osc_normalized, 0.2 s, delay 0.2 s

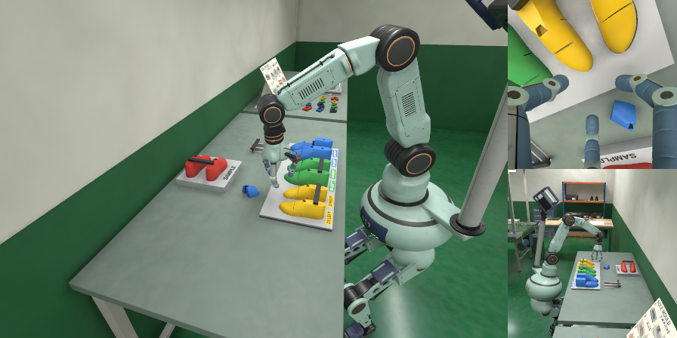R 392 -107 98, -17 -4 -99, 98 -11 -16, 62, tips 0 -40 147, 34 19 147, -34 19 147. Base. Camera 695 571 598, -25 -81 -54, -95 30 -1

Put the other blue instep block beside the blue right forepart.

[0.159, -0.156, -0.063, 0.029, 0.077, 0.221, -0.01, 0.000, 0.000, 0.000, 0.000, 0.000, 0.000, 0.000, 0.000, 0.000, 0.000, 0.000, 0.000]
